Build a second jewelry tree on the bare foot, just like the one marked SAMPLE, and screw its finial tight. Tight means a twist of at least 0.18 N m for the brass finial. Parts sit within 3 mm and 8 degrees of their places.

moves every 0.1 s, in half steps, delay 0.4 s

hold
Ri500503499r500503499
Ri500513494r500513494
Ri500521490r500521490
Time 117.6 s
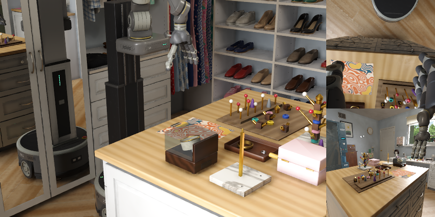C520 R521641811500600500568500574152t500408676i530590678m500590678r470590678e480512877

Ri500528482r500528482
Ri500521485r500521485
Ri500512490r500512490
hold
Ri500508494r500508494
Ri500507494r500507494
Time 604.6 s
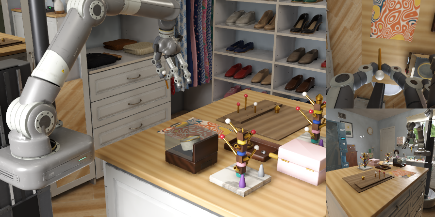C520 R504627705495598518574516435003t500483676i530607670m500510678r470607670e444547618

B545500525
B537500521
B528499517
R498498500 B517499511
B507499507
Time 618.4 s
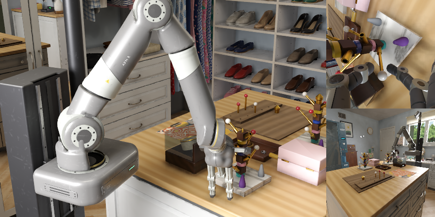C520 R554680606529571565477570433027t500473676i530618663m500524678r470618663e493541564

Ri500505496r500503497
Ri500504496r500503497
Rr500505496
R496496496i500504497r500503497
R488488488i500503497
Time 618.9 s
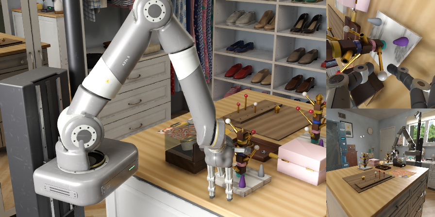C520 R554680606529571565477571433027t500473676i530622660m500524678r470621661e493541564

R482480484498496498500i500504496r500505496
R478474482496488496500i500502498r500505496
R476468482494482496500i500501499
R472462482492478494500
R470454486490472492500
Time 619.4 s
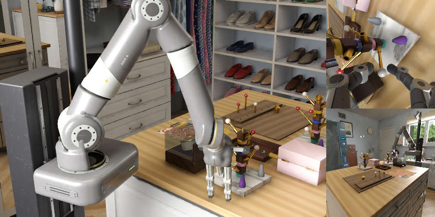C520 R551678603528571564478570432027t500473676i530624658m500524678r470620661e490539562

R468446492488468492500
R470444500486468492500
R472444508486466492500
R474444516488466492500
R476446524488466492500
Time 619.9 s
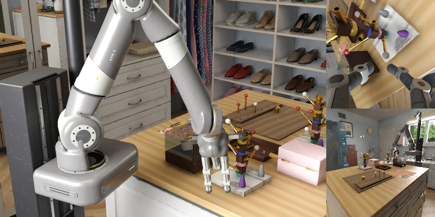C520 R543666599519575564499565424027t500473676i530625657m500524678r470625657e476532557

R478450532488466494500
R482452536488466494500
R482458540488466492500
R482462546488466492500
R484464550488466492500
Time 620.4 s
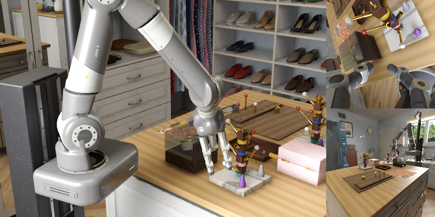C520 R536651604507581558529554421027t500473676i530625657m500524678r470625657e461527555

R486470554488466492500
R486476556488468492500
R486480558488468492500
R486484562488466490500
R486490564488466490500
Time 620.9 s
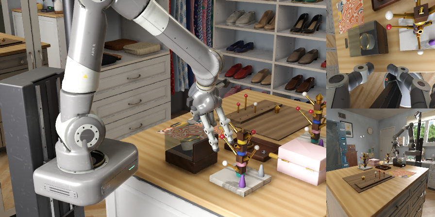C520 R531641616497588548557541429027t500473676i530625657m500524678r470625657e456526556

R486498566488468492500
R486504570488468492500
R486512574488470492500
R486522578490474492500e526516552
R484528578494480494500
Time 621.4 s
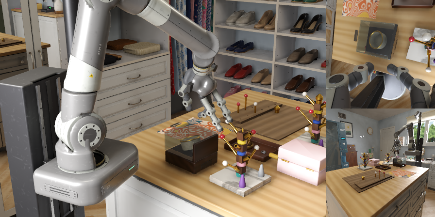C520 R527638633491593535580528447027t500473676i530625657m500524678r470625657e459527562

R484532572
R486528554
R490516534
R494506518
R496502506
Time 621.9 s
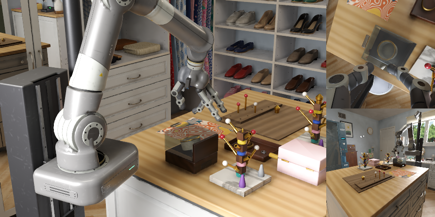C520 R522645655490596525591519463027t500473676i530625657m500524678r470625657e467532575

hold
R500500500
hold
B497500499
B490500495
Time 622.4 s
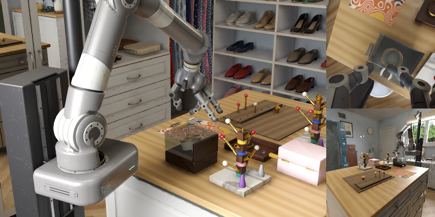C520 R521647659490596526591519463027t500473676i530625657m500524678r470625657e468533578

R498498500 B479500490
B468500484
B458501480
R498500500 B450501476
B443501474
B438502471
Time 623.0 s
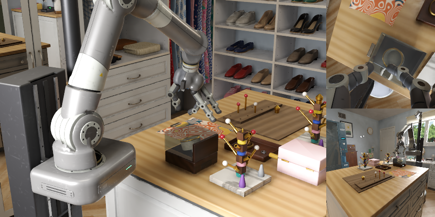C520 R517647660490596526590520461027t500473676i530625657m500524678r470625657e461533581

B435502469
B435502470
B437502471
B440502473
B445501476
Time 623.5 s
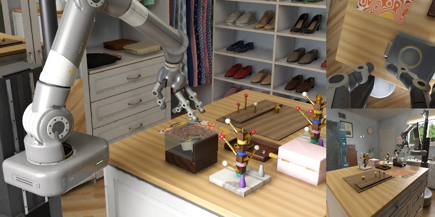C520 R501647665493596527586519452027t500473676i530625657m500524678r470625657e436533593

B452501479
B461501481
R502500498 B471501486
B481500492
hold
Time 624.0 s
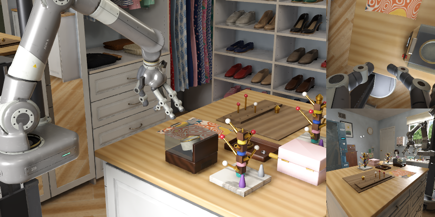C520 R484647674496596528580519444027t500473676i530625657m500524678r470625657e412533608

B497500496
B494500491
B488500485
B482501479
B477501473
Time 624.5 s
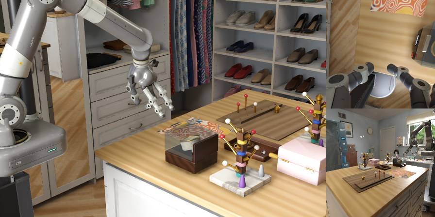C520 R478647677498596528578519441027t500473676i530625657m500524678r470625657e406533613

B473501469
B469501464
R500498500 B464502458
B459502452
R500500498 B456502448
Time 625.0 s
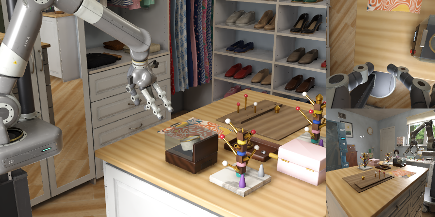C520 R477647674499596528573519435027t500473676i530625657m500524678r470625657e399533616

B452503443
B448503439
B444503436
B442504431
B439504427
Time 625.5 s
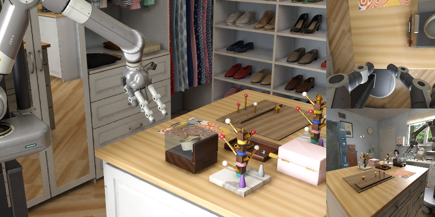C520 R473647666505596527558519421027t500473676i530625657m500524678r470625657e386533625

R500500498 B437505426
B435505423
B433505422
B431505421
B430506418
